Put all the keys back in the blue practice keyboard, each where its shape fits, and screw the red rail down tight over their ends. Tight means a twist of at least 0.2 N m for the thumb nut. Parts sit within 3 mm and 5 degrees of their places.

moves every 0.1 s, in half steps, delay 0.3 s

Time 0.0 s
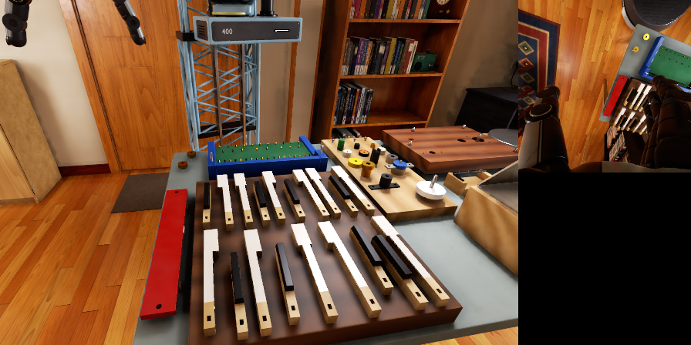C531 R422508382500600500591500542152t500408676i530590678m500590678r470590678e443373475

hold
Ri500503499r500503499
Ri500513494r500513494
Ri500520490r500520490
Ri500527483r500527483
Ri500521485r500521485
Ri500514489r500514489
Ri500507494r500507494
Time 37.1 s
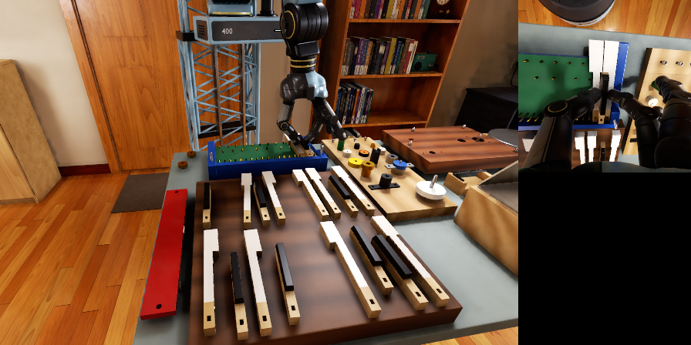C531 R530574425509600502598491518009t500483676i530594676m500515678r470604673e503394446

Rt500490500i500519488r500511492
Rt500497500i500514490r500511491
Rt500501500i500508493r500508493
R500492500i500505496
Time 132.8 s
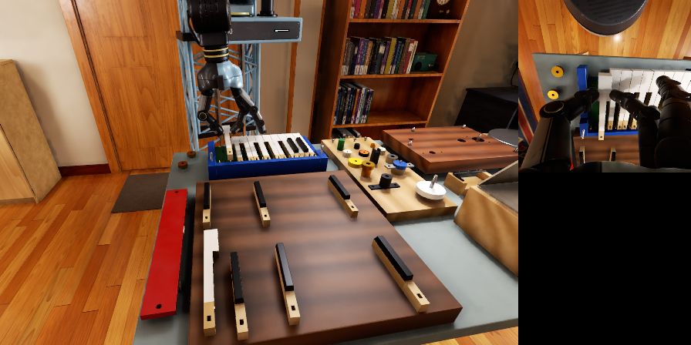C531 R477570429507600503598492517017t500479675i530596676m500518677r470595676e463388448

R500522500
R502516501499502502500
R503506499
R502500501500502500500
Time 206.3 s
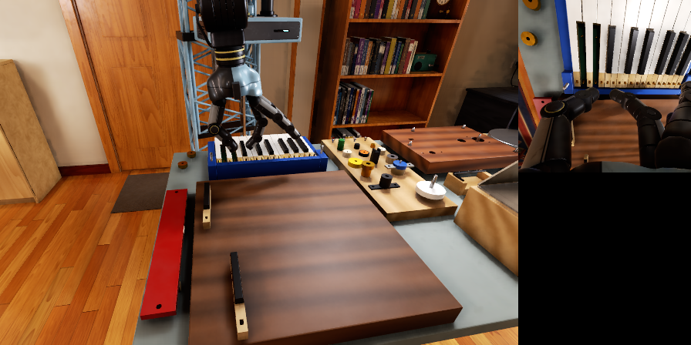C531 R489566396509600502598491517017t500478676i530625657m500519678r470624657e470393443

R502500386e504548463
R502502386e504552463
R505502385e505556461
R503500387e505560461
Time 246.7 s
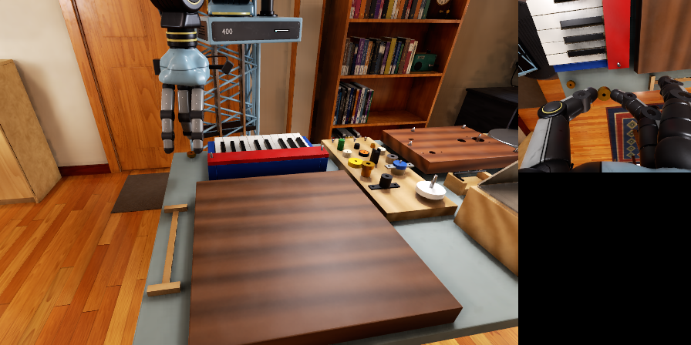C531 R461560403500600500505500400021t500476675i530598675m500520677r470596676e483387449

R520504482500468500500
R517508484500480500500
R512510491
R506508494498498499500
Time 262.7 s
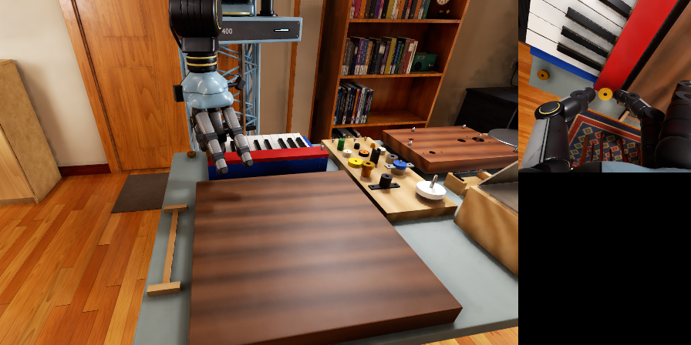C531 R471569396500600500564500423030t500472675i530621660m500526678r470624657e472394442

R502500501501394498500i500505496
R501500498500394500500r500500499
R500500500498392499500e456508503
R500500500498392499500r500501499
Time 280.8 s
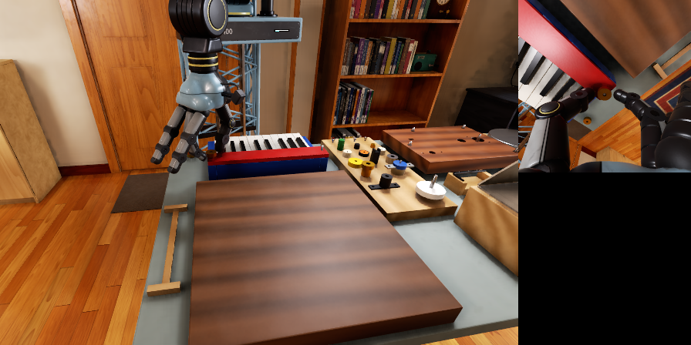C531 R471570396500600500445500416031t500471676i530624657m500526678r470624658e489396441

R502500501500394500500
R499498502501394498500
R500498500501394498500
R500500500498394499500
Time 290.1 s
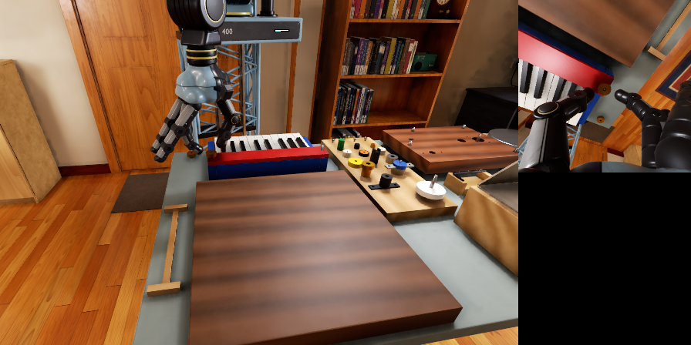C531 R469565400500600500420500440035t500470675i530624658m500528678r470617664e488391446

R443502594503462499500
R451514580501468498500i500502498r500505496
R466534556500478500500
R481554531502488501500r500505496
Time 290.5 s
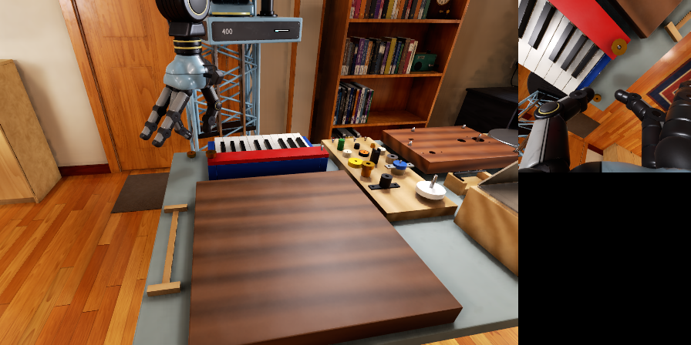C531 R459564416500600500435500424035t500470676i530623658m500528678r470621660e475386450

R493566512
R498562503i500503497
R500550500
R500532500
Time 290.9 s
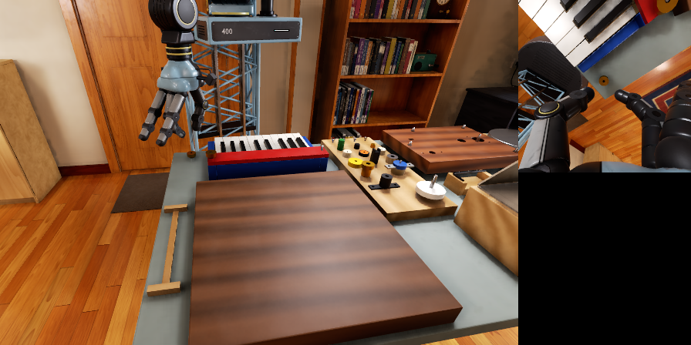C531 R451571429500600500450500413035t500470676i530623659m500528678r470623658e460388449

R500514500
hold
hold
hold
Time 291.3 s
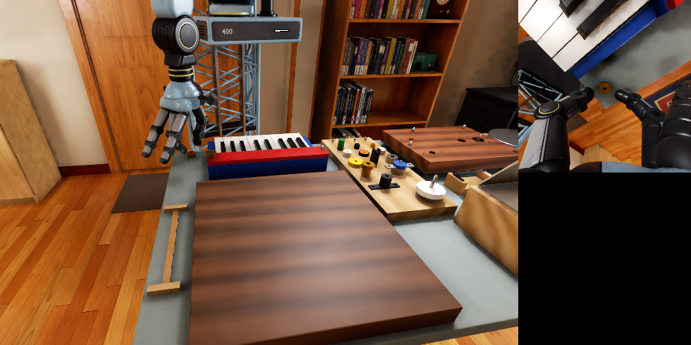C531 R451582429500600501450500413035t500470676i530622659m500528678r470625657e455398441

R500500500
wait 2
R500512500
R502522501
R502526501
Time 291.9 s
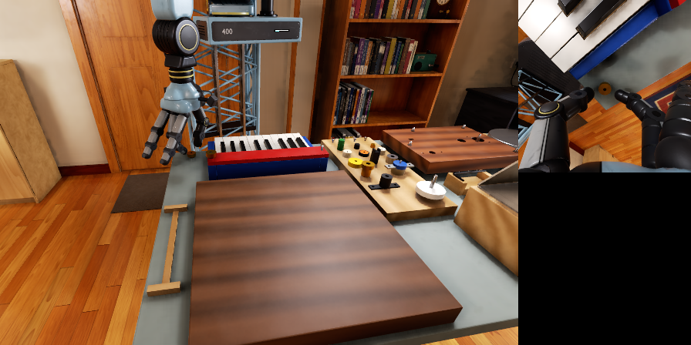C531 R451582429500600500450500414035t500470676i530622659m500528678r470625657e454398440

R500520500
R500512500
hold
hold
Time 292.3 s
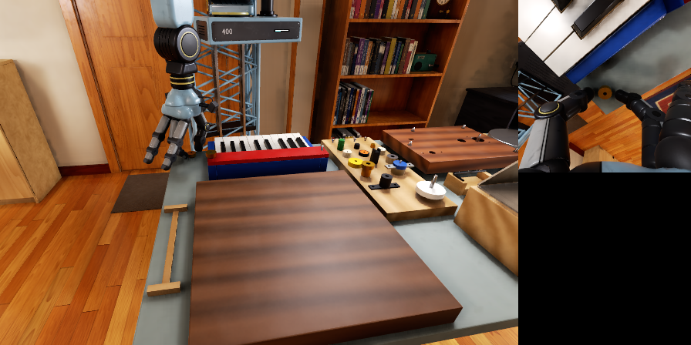C531 R451587429500600500450500414035t500470676i530622659m500528678r470625657e452402437

Rt500502500i500502498
Rt500505500m500496501
Rm500493501
Rt500506500m500496500
Rt500506500m500494500
Rt500501499m500498499
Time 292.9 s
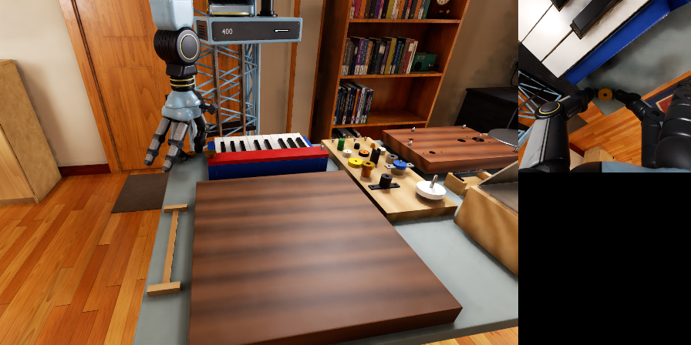C531 R451587429500600501450501414032t500472676i530622660m500527678r470625657e452403437

Rt500504499i500502498m500493498r500498502
Rt500508497i500498502m500488496r500494505
R500500500t500510497i500494505m500486495r500493506
R500492500i500492506r500493506
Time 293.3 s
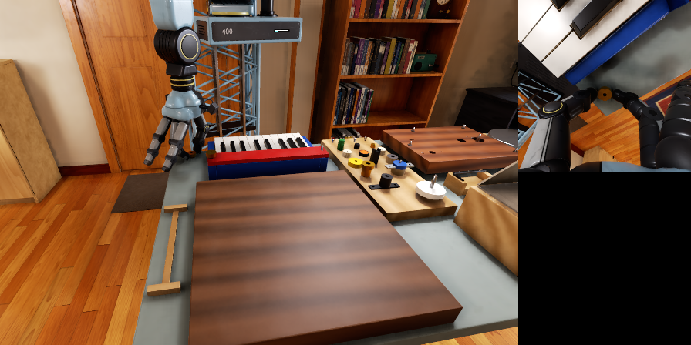C531 R451587429500600501450500414023t500475676i530621660m500522678r470625657e452403437

R500476500t500510497i500492506r500492506
R502448501i500494505r500492506
R500424500i500493504r500492506
R500412500t500509497i500496503r500492505
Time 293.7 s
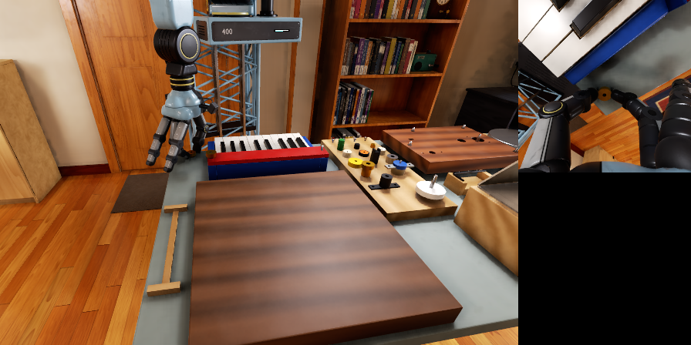C531 R451586429500600500450500414021t500477675i530614666m500521677r470618663e452402438

R503414499
R515426495500494500500m500487495r500498501
R531444491500486500500r500496502
R553468486500474500500
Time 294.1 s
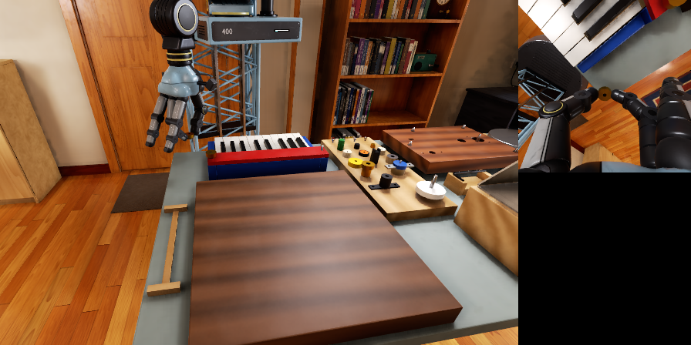C531 R451568429500600500450500414020t500477675i530606672m500521677r470606671e461386451

R567488482502466501500
R575498480502462501500r500496502
R580500481501462498500
R578500480501462498500r500496502
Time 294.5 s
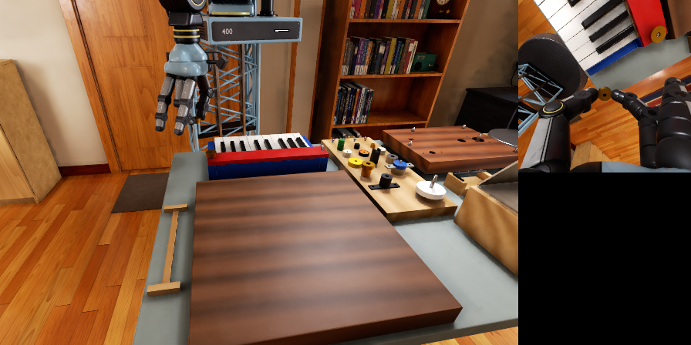C531 R461560426500600499465499406020t500477675i530608671m500521677r470602673e472380457

R576500479500462500500
R578500480500464500500
R578498480498464499500r500498501
R578498480498462499500
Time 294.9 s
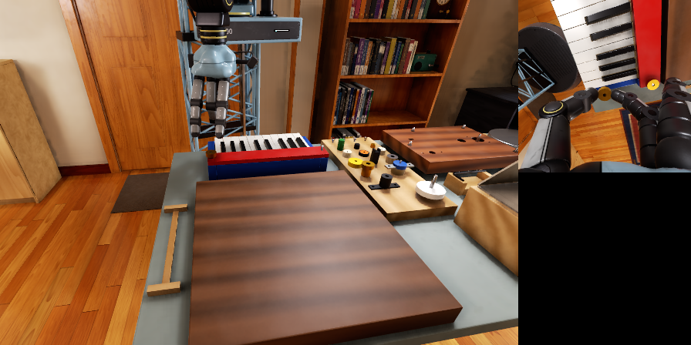C531 R475560423500600500489500401020t500477675i530608671m500521677r470599675e480380457

R578500480500462500500
R578500480500464500500
R577500482501462498500
R575500480499462497500
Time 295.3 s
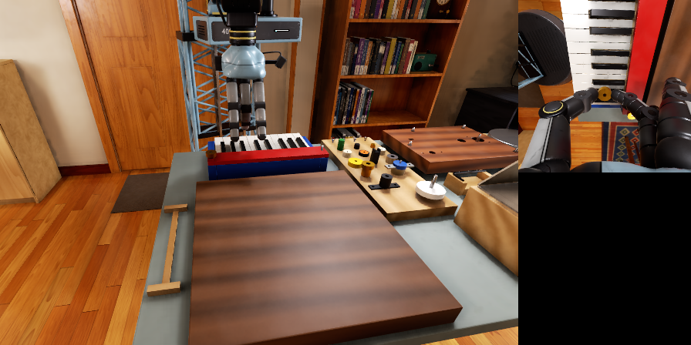C531 R495560418500600500521500402020t500477675i530608671m500521677r470597676e493382457

R578500480498462499500
R578500480498464499500
R578498480500464500500e540512499
R578500480500462500500e539514498
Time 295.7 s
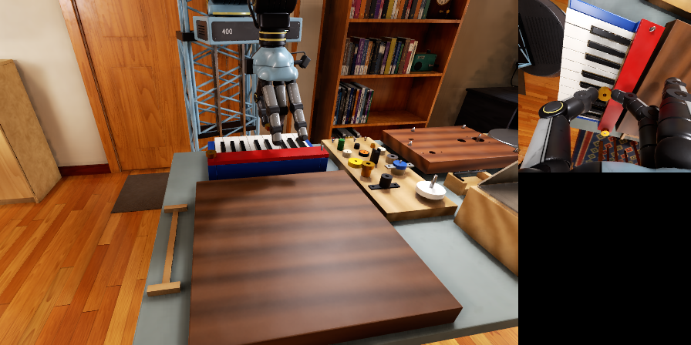C531 R509560414500600500544500410020t500477675i530608671m500521677r470597676e498383457

R578500480498462499500e533514497
R572500483499464497500
R564500483501466498500
R547508489500476500500
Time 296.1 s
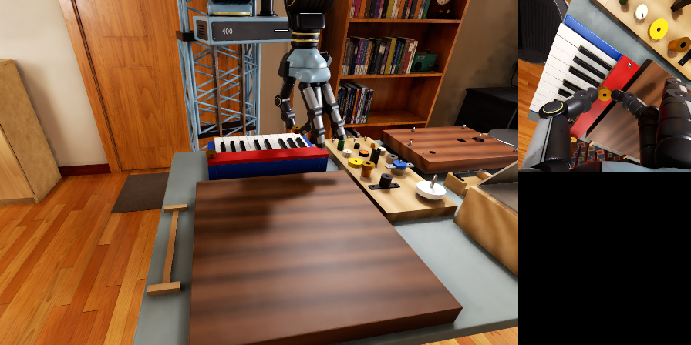C531 R528560410500600500570500428020t500477675i530608671m500521677r470597676e508387456

R530512493498488499500
R514508497
R502504497
R500504500
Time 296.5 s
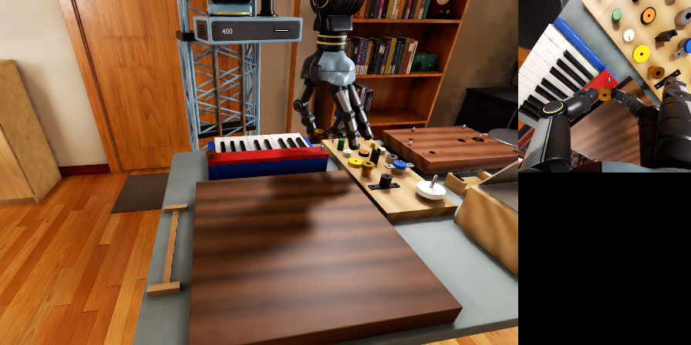C531 R538561407500600500581500442020t500477675i530608671m500521677r470597676e512389455

hold
R499500502
hold
hold
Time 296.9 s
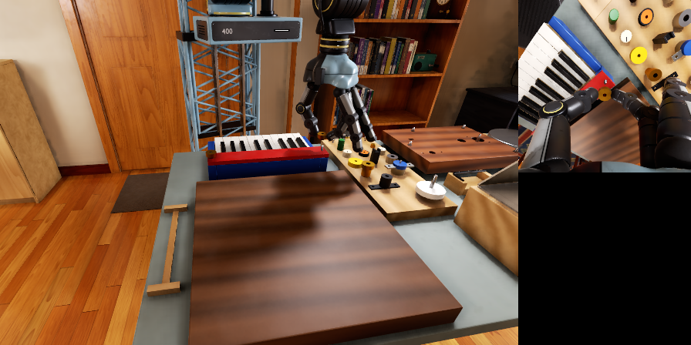C531 R539562407501600500582499442020t500477675i530608671m500521677r470597676e512390454

hold
R502504504
R506512509
R506518509
R506518506
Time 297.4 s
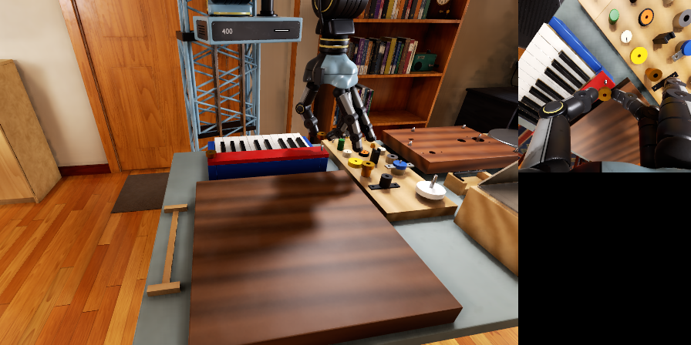C531 R539562407501600500582499442020t500477675i530608671m500521677r470597676e513390454

R503514502
R500512500
R500512500
R500512500
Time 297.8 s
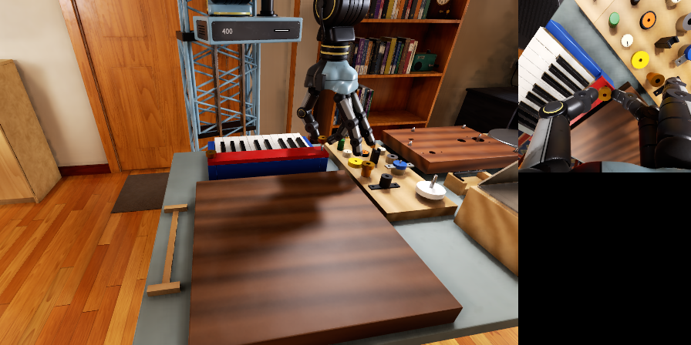C531 R540565408501600500582499442020t500477675i530608671m500521677r470597676e514392453

R500512500
R500512500
hold
R499502502
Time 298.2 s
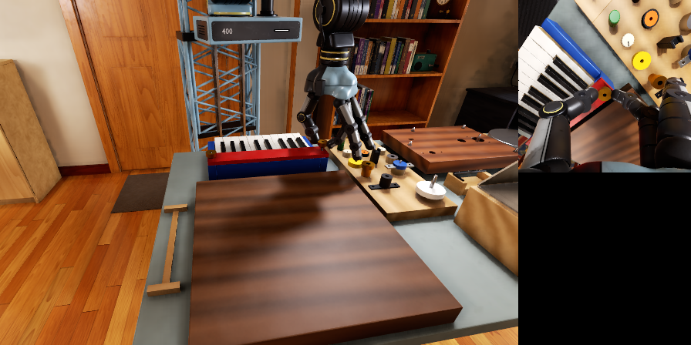C531 R540568408501600500582499442020t500477675i530608671m500521677r470597676e516395451

hold
hold
R500502500502542501500t500510497m500484495
R500502500502586501500t500512496m500481493r500499500
R501502498501604503500
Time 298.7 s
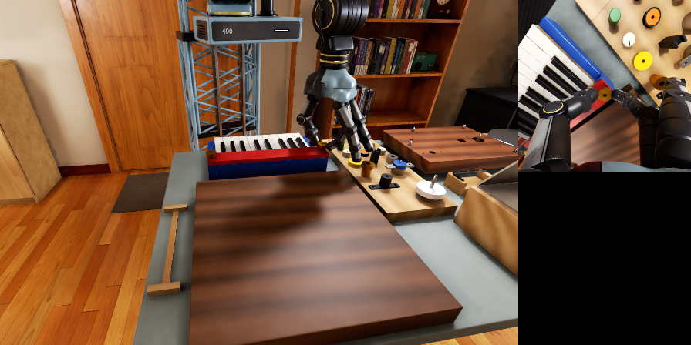C531 R540569408501600500582499442020t500477675i530608671m500521677r470597676e516395450

R499502497499606502500m500481493r500499500
R499502497500606500500r500499500
R499502497500606500500
R499502497500606500500
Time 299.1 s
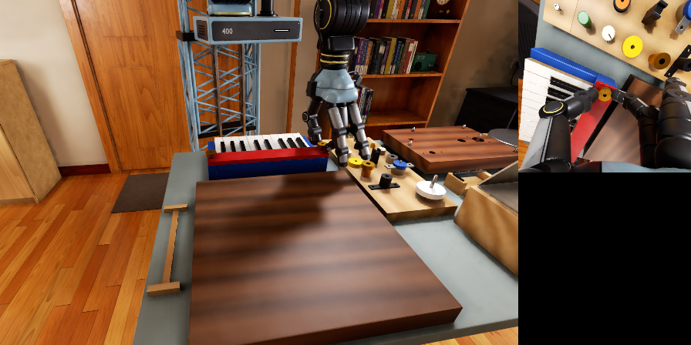C531 R540569408500600500544500410020t500478675i530608671m500521677r470596676e522395453

R499502497499604502500
R497502498499604502500
R497502498499606502500
R497502498500606500500
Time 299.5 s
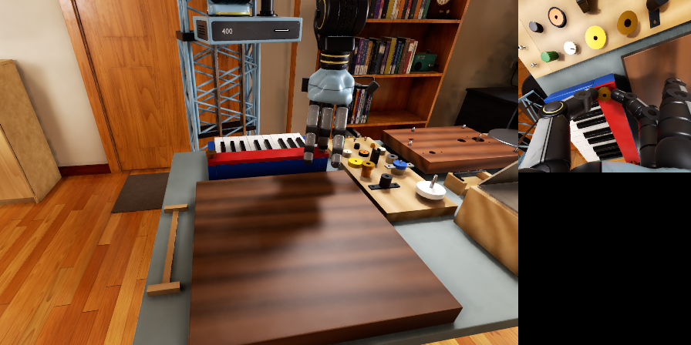C531 R541569408501600500459500409020t500477675i530608671m500521677r470594676e534397459

R497502498500604500500
R495502497499604502500
R495502497499606502500
R497502498499604502500
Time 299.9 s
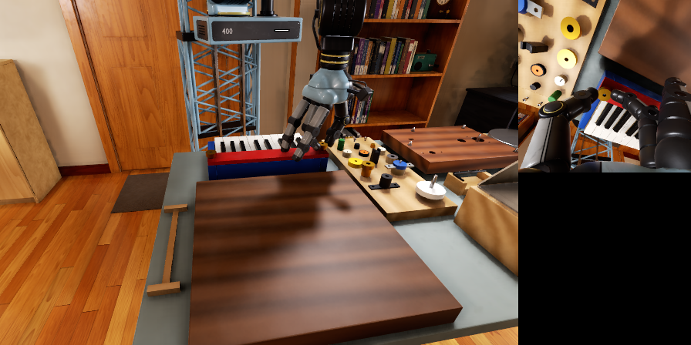C531 R541569408501600500411501454020t500477675i530608671m500520677r470594676e541399464

R495502497499602502500
R495502497499598502500e552532530
R495502497500596500500
R495502497500568500500
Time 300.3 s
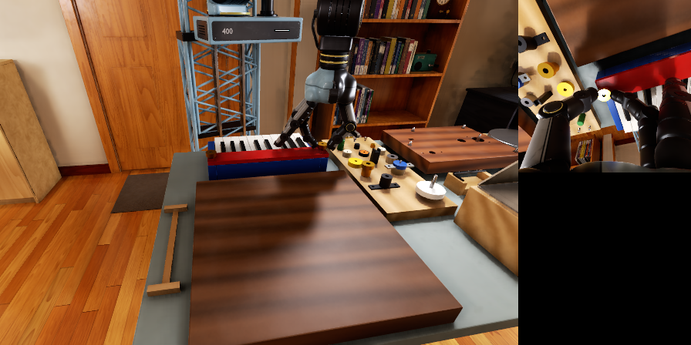C531 R541569408501600500407500538020t500477676i530608671m500520677r470594676e554405471

R495502497499530502500
hold
hold
R495502497500500500500m500484495
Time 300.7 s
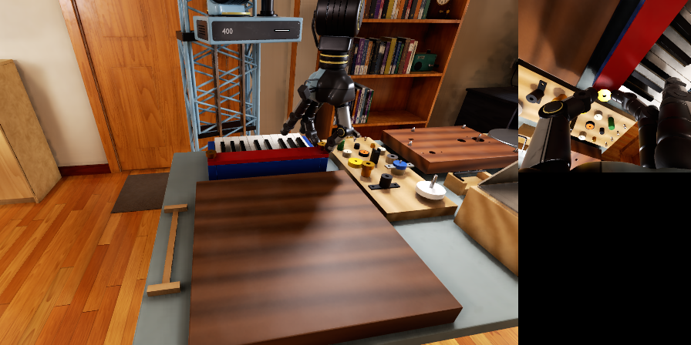C531 R541569408501600500441500581020t500477676i530608671m500520677r470594676e560408475

Rt500506498m500493498
R495500497t500499500m500499500
Rm500500499
Rt500499500m500500499
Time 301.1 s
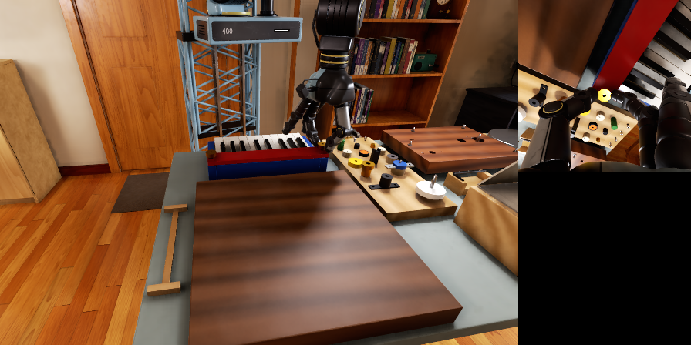C531 R541569408501600500443500582020t500477676i530608671m500520677r470594676e560409476

Rt500499500m500501500
Rt500498500m500502500
Rt500497500m500503500
Rt500498500m500502500
